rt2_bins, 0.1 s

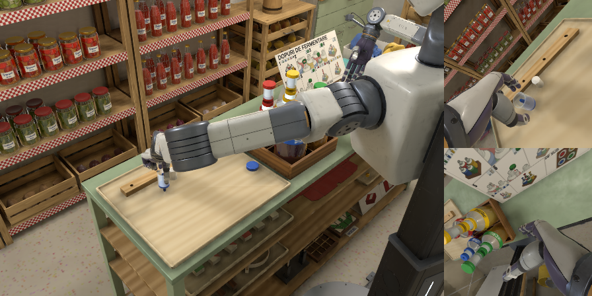R 576 -223 269, -58 75 -33, 37 -13 -92, 96, tips 15 -12 123, 21 106 124, 4 106 125, -13 107 122, -28 104 102. L 464 561 86, 0 0 -100, -99 -11 0, 64, tips 15 -7 124, 24 -86 126, 6 -86 125, -10 -40 66, -21 -39 59. Base. Camera -550 753 963, 74 -30 -61, -37 -93 0

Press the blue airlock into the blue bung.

0 128 128 128 128 128 128 0 128 128 128 128 128 128 128 128 128 128 128 128 128 128 128 128 128 124 128 128 128 85 128 128 128 128 128 128 128 128 128 128 128 128 128 128 128 128 128 128
